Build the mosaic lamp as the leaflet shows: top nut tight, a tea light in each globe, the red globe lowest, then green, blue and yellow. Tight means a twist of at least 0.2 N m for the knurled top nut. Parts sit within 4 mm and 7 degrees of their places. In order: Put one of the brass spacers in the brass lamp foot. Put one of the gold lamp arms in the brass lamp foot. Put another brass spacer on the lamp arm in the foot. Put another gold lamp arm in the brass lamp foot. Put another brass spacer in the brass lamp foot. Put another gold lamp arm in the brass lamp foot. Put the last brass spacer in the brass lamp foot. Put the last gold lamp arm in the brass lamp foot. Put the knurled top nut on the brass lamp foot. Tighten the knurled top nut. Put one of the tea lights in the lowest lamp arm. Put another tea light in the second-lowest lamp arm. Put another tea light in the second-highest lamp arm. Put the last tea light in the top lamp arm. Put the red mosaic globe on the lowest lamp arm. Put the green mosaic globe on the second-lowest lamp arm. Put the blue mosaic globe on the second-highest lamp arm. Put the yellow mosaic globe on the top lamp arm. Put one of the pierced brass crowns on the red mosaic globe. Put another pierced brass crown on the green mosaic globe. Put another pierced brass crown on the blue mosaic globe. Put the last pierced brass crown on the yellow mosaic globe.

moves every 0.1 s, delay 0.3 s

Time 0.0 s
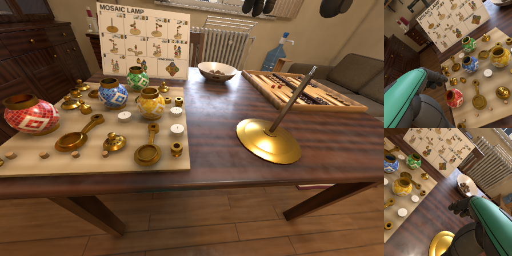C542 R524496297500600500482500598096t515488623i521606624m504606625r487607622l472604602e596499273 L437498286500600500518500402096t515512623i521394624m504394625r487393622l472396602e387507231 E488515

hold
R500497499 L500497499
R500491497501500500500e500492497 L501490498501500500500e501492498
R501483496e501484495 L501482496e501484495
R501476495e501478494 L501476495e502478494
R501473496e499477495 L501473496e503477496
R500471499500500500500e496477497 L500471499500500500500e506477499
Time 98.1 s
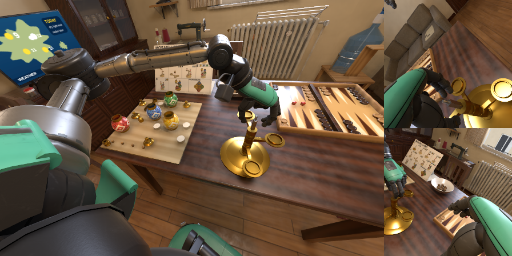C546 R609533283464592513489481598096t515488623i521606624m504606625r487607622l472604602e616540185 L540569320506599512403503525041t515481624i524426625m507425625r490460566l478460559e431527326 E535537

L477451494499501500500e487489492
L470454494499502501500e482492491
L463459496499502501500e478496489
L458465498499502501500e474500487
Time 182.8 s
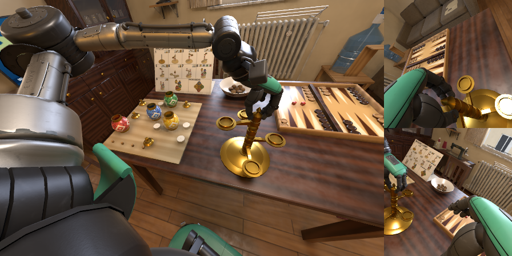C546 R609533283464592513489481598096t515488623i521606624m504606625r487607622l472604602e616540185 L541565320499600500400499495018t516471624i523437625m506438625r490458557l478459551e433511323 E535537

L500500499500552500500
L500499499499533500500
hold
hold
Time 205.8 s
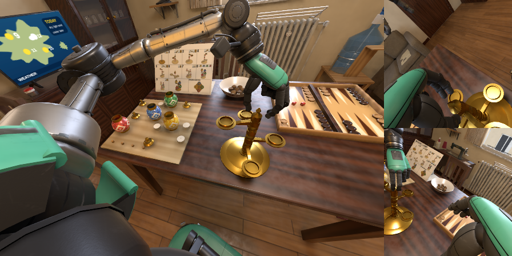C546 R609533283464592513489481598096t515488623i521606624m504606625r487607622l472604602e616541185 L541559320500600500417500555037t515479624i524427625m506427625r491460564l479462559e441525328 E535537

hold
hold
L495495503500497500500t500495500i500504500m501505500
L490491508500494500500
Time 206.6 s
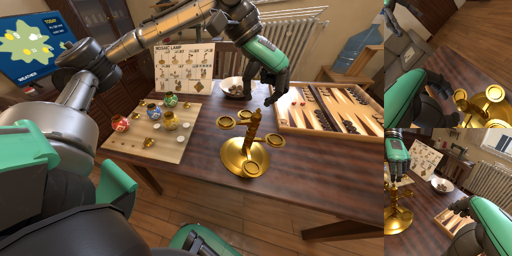C546 R609533283464592513489481598096t515488623i521606624m504606625r487607622l472604602e616541186 L538551323500600500413500550029t515475624i524431625m507431625r490460566l479461560e440523328 E535537

L471522522500484500500t499496500i500504500m500506500e466506487
L473527520500485500500t500496500i500504500m500506500
L479531515500489501500t500496500i500505500m500506500
L486531509501493501500t500495500i500505500m500506500
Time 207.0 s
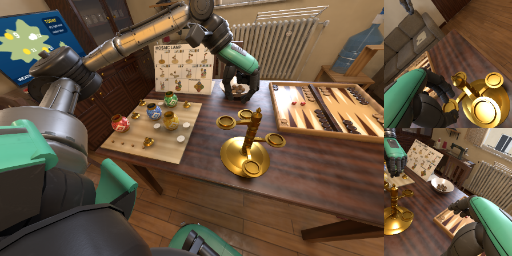C546 R609533283464592513489481598096t515488623i521606624m504606625r487607622l472604602e616540185 L526556331500600500405500530018t515470624i524436625m506439626r490460566l479461560e427525324 E535537

L494526505t500495500i500505500m500506500
L498518501500499500500t500495500i500505500
L499509497t500495500i500505500
L499503494t500495500i500505500
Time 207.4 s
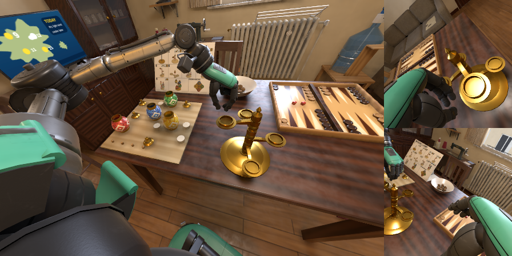C546 R609533283464592513489481598096t515488623i521606624m504606625r487607622l472604602e616541185 L518569337500600500401500515006t515465624i524442625m506446626r490460566l479461560e416529320 E535537

L499500492t500498499i500501499m500501499
L499500492t500494498i499503499m500503498r500500499l500500499
L499499493t500493498i499503499m499504498r500500497l501500497
L499499493
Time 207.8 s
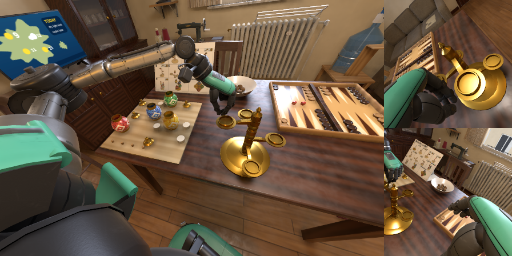C546 R609533283464592513489481598096t515488623i521606624m504606625r487607622l472604602e616541186 L518572336500600500401500515000t515460625i524447626m507449626r490460566l479461560e415531319 E535537

L500499494r500500497l501500497
L500500496r500500497l500500498
Lr500500497l500500498
Lr500500497l500500498
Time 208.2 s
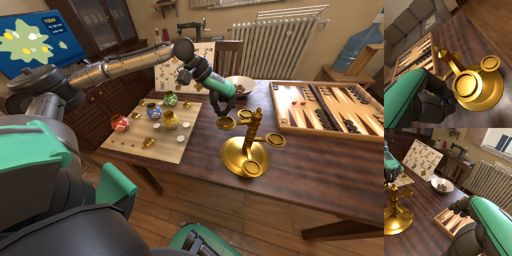C546 R609533283464592513489481598096t515488623i521606624m504606625r487607622l472604602e616541185 L518572333500600500401500515000t515458624i523450625m506450625r490460563l479461557e414531318 E535537

L500498498r500499498l500499498
L501493502
L501488505r499499499l500499499
L501483504r499499499l500499499
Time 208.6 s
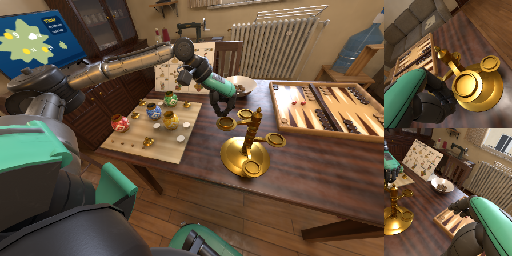C546 R609533283464592513489481598096t515488623i521606624m504606625r487607622l472604602e616540185 L518572333500600500401500515000t515458624i523450625m506450625r491460559l479461554e414531318 E535537

L501481501
L500487500r500499499
hold
hold
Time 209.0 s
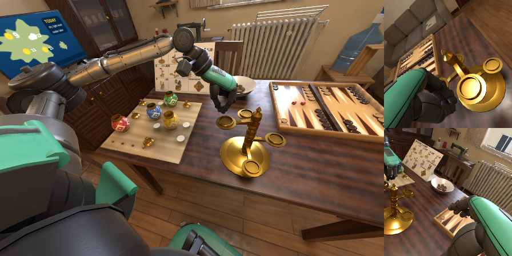C546 R609533283464592513489481598096t515488623i521606624m504606625r487607622l472604602e616541186 L518567335500600500401500515000t515458624i523449625m506450625r490459558l478459553e415530319 E535537

hold
L500507503500498500500
L500515506500496500500
L499518505
L499516501
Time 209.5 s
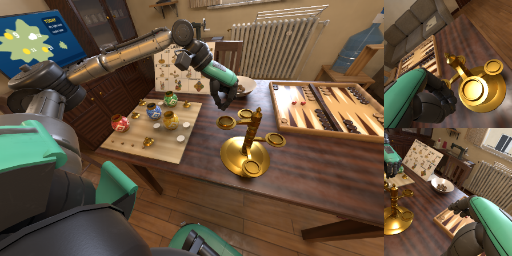C546 R609533283464592513489481598096t515488623i521606624m504606625r487607622l472604602e616541186 L518565335500600500401500515000t515458624i523449625m506450625r490458557l478459552e415529319 E535537

L499510496
L499503493
L499500493
L499499494
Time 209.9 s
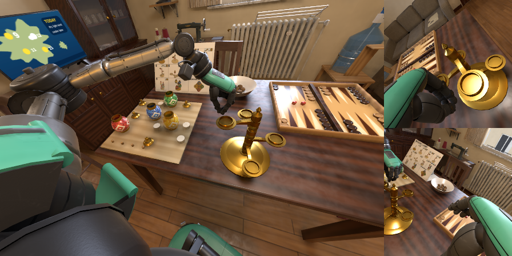C546 R609533283464592513489481598096t515488623i521606624m504606625r487607622l472604602e616541185 L518571336500600500401500512000t515458624i523449625m506450625r490458557l478459552e415531319 E535537

L499500495
L500500495
L500500496500500500500
hold
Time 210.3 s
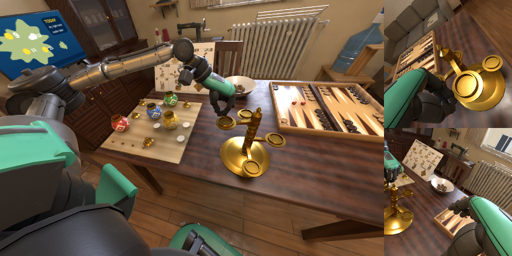C546 R609533283464592513489481598096t515488623i521606624m504606625r487607622l472604602e616541186 L518572334500600500401500512000t515458624i523449625m506450625r490458557l478459552e414531318 E535537

hold
L501494501500500500500e502496501
L501487505e502492501
L501482504e502493501
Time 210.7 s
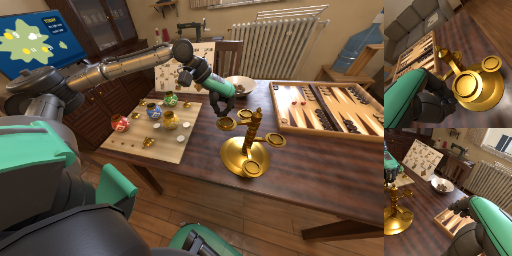C546 R609533283464592513489481598096t515488623i521606624m504606625r487607622l472604602e616541185 L517572333500600500401500511000t515458624i523450625m506450625r490458557l478459552e413531318 E535537

L500482502
L500488500
L500495500
hold
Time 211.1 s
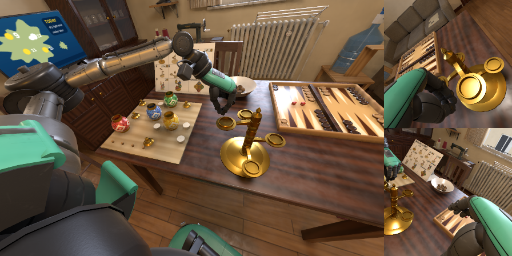C546 R609533283464592514489481598096t515488623i521606624m504606625r487607622l472604602e616541186 L518568334500600500401500511000t515458624i523449625m506450625r490458557l478459552e414530318 E535537

hold
L492495501500503500500t501497498i500499500m500500499
L483494503500506500500t500509500i501489501m501488500r500501504l500500502
L470504506500510500500t500523501i503477502m501481501l501502506
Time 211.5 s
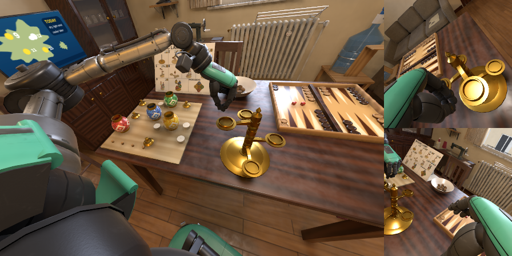C546 R609533283464592513489481598096t515488623i521606624m504606625r487607622l472604602e616541185 L518565334500600500401500511000t515458624i523449625m506450625r490458557l478459552e414529318 E535537

L461517508500513500500t500526501i500480500m500478500r500501507l500501504
L456526509500514500500i499484499m500482500
L457531509500514500500r500501503l500500502
L459535508499514501500r500500502
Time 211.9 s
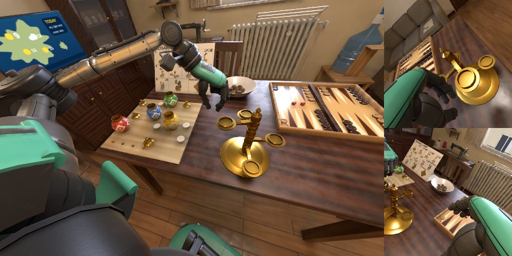C546 R609533283464592513489481598096t515488623i521606624m504606625r487607622l472604602e616541186 L509566336500600500402500522024t515473625i525432627m507435626r490459561l479460556e410530316 E535537

L461537507499514501500m500499500r500500501
L464540507500513500500
L467542507500512500500l501501501
L472542505500509501500
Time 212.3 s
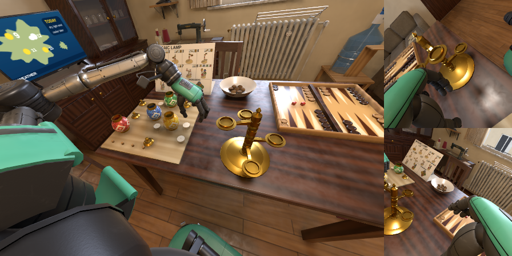C546 R609533283464592513489481598096t515488623i521606624m504606625r487607622l472604602e616541186 L489582340500600500410500544049t515485625i524421625m506421625r490460566l478460559e400534307 E535537

L479538504500507501500
L487530503501505500500
L494521501
L499511500
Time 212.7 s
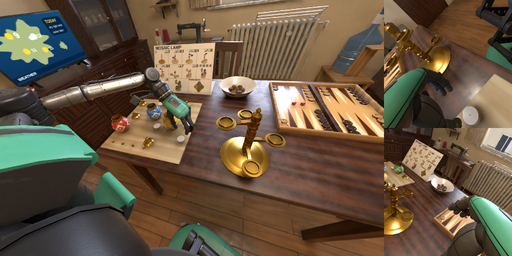C546 R609533283464592513489481598096t515488623i521606624m504606625r487607622l472604602e616541185 L478597343500600499416500555049t515485625i524421625m506421625r490460566l479461560e399535305 E535537

L500504500
hold
hold
hold
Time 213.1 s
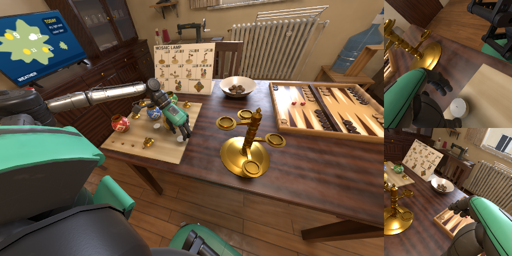C546 R609533283464592513489481598096t515488623i521606624m504606625r487607622l472604602e616541186 L475605343500600500418500558049t515485625i524421625m506421625r490460566l479461560e399536306 E535537

hold
L500499500
L500498500
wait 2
L500500500
hold
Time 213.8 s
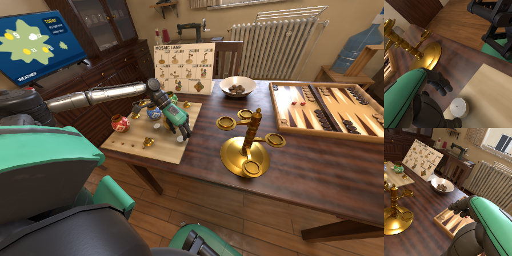C546 R609533283464592513489481598096t515488623i521606624m504606625r487607622l472604602e616541186 L475605343500600500418500558049t515485625i524421625m506421625r490460566l479461560e399536306 E535537

L500504500
L501510500
L501515500
L500515500
L500511499
L500505499
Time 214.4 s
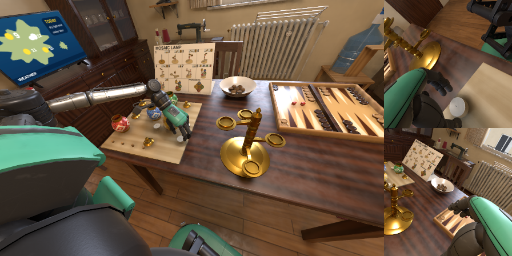C546 R609533283464592513489481598096t515488623i521606624m504606625r487607622l472604602e616541186 L476607343500600500418500558049t515485625i524421625m506421625r490460566l479461560e399537306 E535537

hold
hold
Lt500497500i500503500m500503500
Lt500495500i500505500m500505500
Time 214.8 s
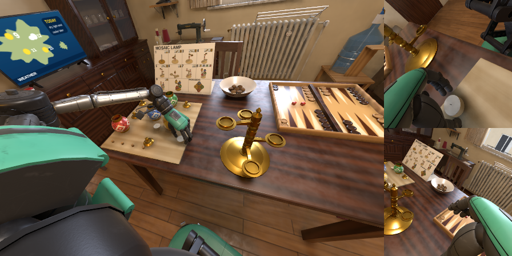C546 R609533283464592513489481598096t515488623i521606624m504606625r487607622l472604602e616541186 L476612343500600500418500558049t515485625i524421625m506421625r490460566l479461560e400537307 E535537

Lt500495500i500505500m500505500
Lt500495500i500505500m500505500
Lt500496500i500505500m500505500
Lt500495500i500505500m500505500
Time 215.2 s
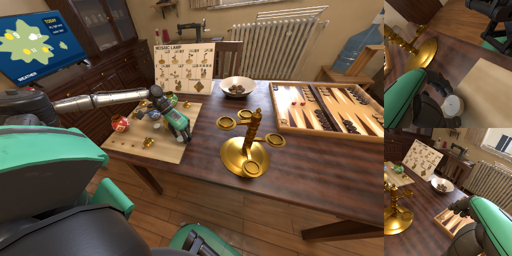C546 R609533283464592513489481598096t515488623i521606624m504606625r487607622l472604602e616541186 L476612343500600500418500558042t515482625i524425625m506425625r490460566l479461560e400537307 E535537

Lt500495500i500505500m500505500
Lt500500499i500499500m500505500
Lt500496499i499502499m500502499
Lt501490498i499504499m500502498r500500498l500499498
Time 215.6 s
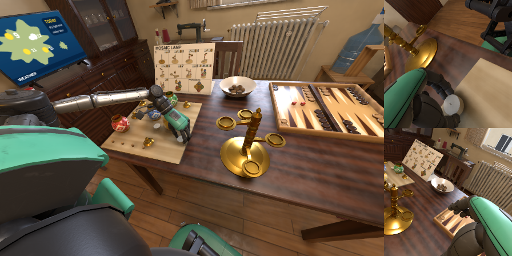C546 R609533283464592513489481598096t515488623i521606624m504606625r487607622l472604602e616541186 L476612343500600500418500558033t515478625i524430626m506431626r490460566l479461560e400537307 E535537

Lr500500497l500500497
L500499500t500492498r500500497l501500497
L500497500m500503499r500500497l501500497
L500493500t500493499m500504499r500500497
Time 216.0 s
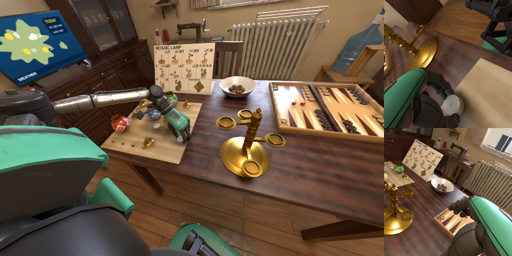C546 R609533283464592513489481598096t515488623i521606624m504606625r487607622l472604602e616541185 L476612343500600500418500558031t515477624i524430625m506431625r490460565l479461558e400537307 E535537

L500490500i500505499r500500497l500500498
L500487500t501492499r500500497l500499498
L500485500
L500485500r500499498l500499498
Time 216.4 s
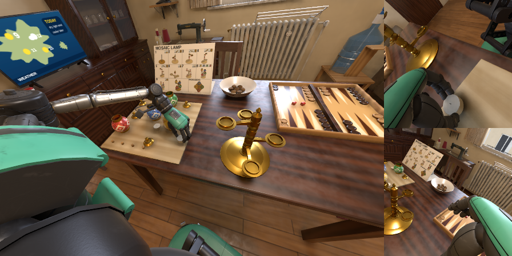C546 R609533283464592513489481598096t515488623i521606624m504606625r487607622l472604602e616541185 L476609343500600500418500558031t515477624i524430625m506431625r490460561l479461555e400537307 E535537

L500488500t501491498
L500493500r500499498l500499499
L500497500499500500500l500499499
Li499505499r499499499
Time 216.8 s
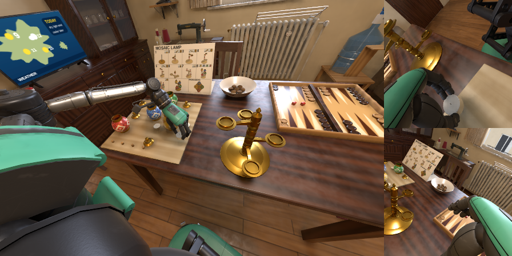C546 R609533283464592513489481598096t515488623i521606624m504606625r487607622l472604602e616541186 L476604343500600501418500558031t515477624i524430625m506431625r490460558l479460552e399536306 E535537

Lt501491498r499499499
L500499499t501490498m500504499r500499499
L500490496r500498499
L500480491500499500500
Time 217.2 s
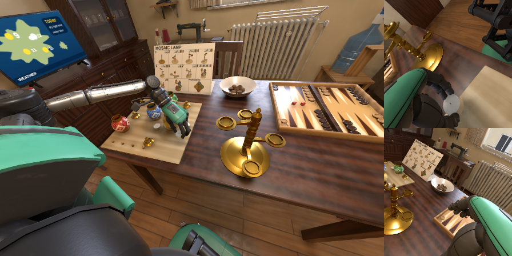C546 R609533283464592513489481598096t515488623i521606624m504606625r487607622l472604602e616541185 L476603343500600500418500558031t515477624i524430625m506431625r490459557l478458551e399536306 E535537

L505472480500497500500i499506499
L512468470500495500500
L521468464500493500500
L528471463500491500500e495500493
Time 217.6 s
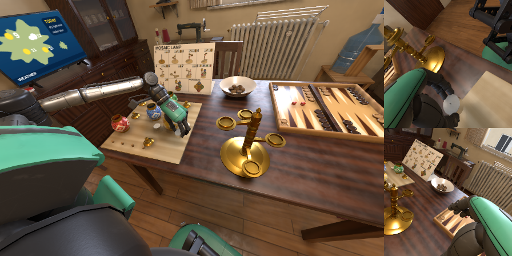C546 R609533283464592513489481598096t515488623i521606624m504606625r487607622l472604602e616541185 L476597341500600500418500557031t515477624i524430625m507431625r490457556l478458551e398535304 E535537

L533474464500490500500e500501500
L536477465499490500500
L540479466499490500500
L542482467499490500500
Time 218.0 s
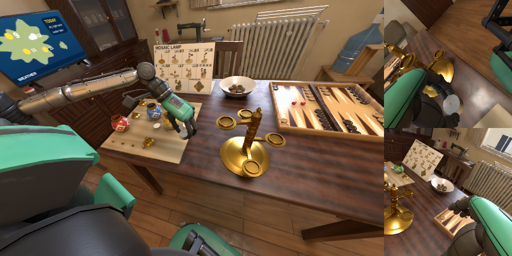C546 R609533283464592513489481598096t515488623i521606624m504606625r487607622l472604602e616540186 L485584326500600501412499547031t515477624i524430625m507431625r490457556l478458551e394533299 E535537

L544484468500490499500e523496526
L546487470500489499500e529493529
L548491473500489499500e538490532
L550498476500489499500
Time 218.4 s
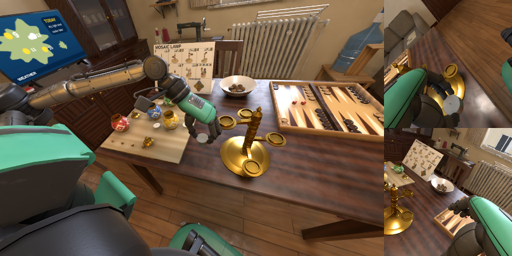C546 R609533283464592513489481598096t515488623i521606624m504606625r487607622l472604602e616540186 L503576311499600500406499534031t515477624i524430625m507431625r490457556l478458551e398534305 E535537

L551506483500489499500
L550516488500490500500
L539528495500493500500
L526536501500495499500
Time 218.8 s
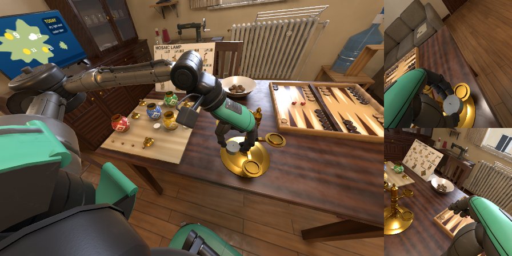C546 R609533283464592513489481598096t515488623i521606624m504606625r487607622l472604602e616541186 L523573300500600500402500519031t515477624i524430625m507431625r490457556l478458551e415531319 E535537

L513534504e513510504
L505528504
L501520503
L500515501
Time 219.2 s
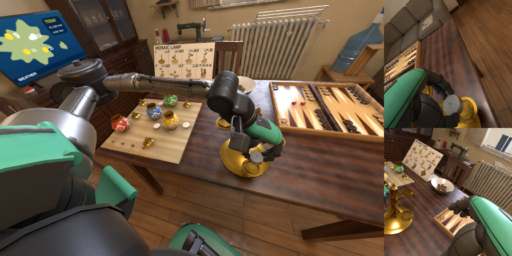C546 R609533283464592513489481598096t515488623i521606624m504606625r487607622l472604602e616541186 L538585298499600500400499510031t515477624i524430625m507431625r490457556l478458551e433533327 E535537

L500510501
L500508501
hold
hold
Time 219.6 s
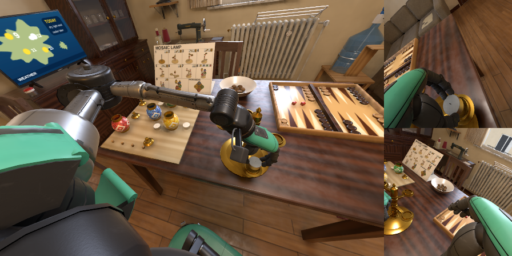C546 R609533283464592513489481598096t515488623i521606624m504606625r487607622l472604602e616541186 L539593299500600500400500509031t515477624i524430625m507431625r490457556l478458551e435536327 E535537

hold
L500502500t502490499m499505499
L500505500
L500507500
L499506500
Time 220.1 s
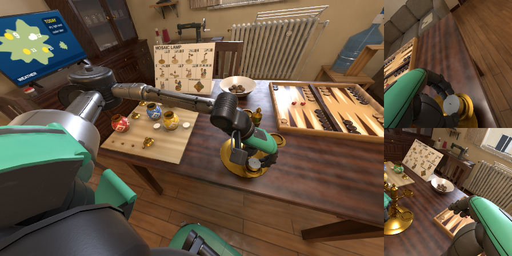C546 R609533283464592513489481598096t515488623i521606624m504606625r487607622l472604602e616541186 L539595299500600500400500509031t515477624i524430625m507431625r490457556l478458551e435537327 E535537

L499506500
L500505500
L501503499
hold
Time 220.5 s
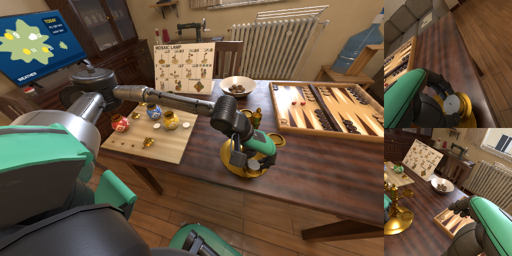C546 R609533283464592513489481598096t515488623i521606624m504606625r487607622l472604602e616541185 L539597299500600500400500509031t516477625i524430625m506432625r490457556l478458551e435538327 E535537

hold
Lt500489497m501502499
Lt500492498i499504499
Lt500497500i500501500m500501500
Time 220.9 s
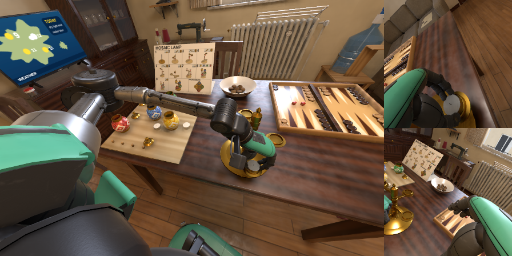C546 R609533283464592513489481598096t515488623i521606624m504606625r487607622l472604602e616541186 L539599299500600500400500509030t516477625i524431625m505433625r490457556l478458551e435538327 E535537

L499501500t500501500i500499500m499500500
Lt500501500i500499500m499499500
Lt500501500i500498500m500498500
L500501500t500502500i500497500m500497500
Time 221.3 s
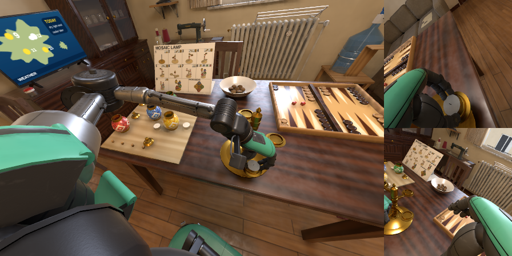C546 R609533283464592513489481598096t515488623i521606624m504606625r487607622l472604602e616541186 L539599299500600500400500509032t516478625i524430626m506432625r490457556l478458551e435538327 E535537

Lt500505500i500494500m500493501r500501501l500501501
Lt500507500i500493500m500488501r500500503l500501504
Lt499505500m501488502r500501504l500501503
Lt499502500m501496501r500501503l501501506
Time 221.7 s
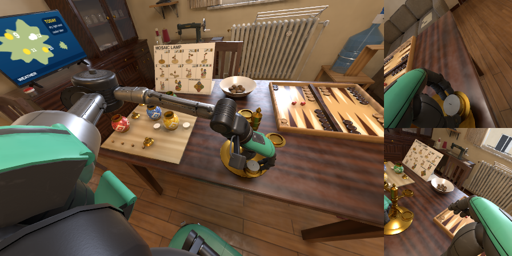C546 R609533283464592513489481598096t515488623i521606624m504606625r487607622l472604602e616541186 L539599299500600500400500509036t516480625i524427626m505431624r490457556l478458551e435538327 E535537

Lm501500500r500503504
Lr500502504l501501504
L500498500
L500494500m500501500r500500502
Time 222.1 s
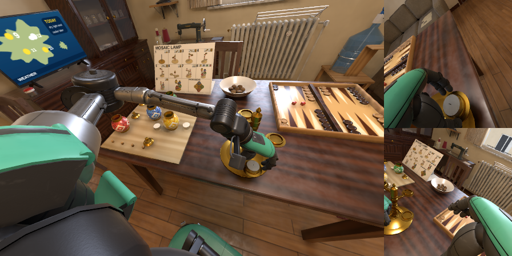C546 R609533283464592513489481598096t515488623i521606624m504606625r487607622l472604602e616541186 L539599299500600500400500509050t515486625i524421626m506420626r490458561l479460557e435539327 E535537

L499488500r500500502
L499484500
L499481500
L497473499500501500500
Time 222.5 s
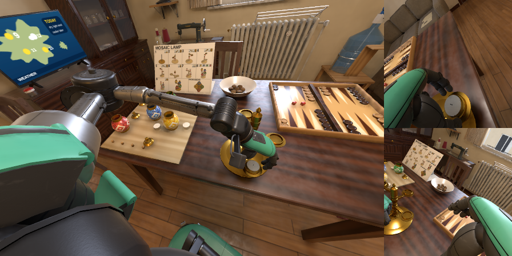C546 R609533283464592513489481598096t515488623i521606624m504606625r487607622l472604602e616541186 L539597299500600500400500509050t515486625i524421626m507421625r490460564l479461559e435538327 E535537

L493465500500502500500e490484498
L486459502500504500500e482482495
L478457505500506500500
L471459511500509500500
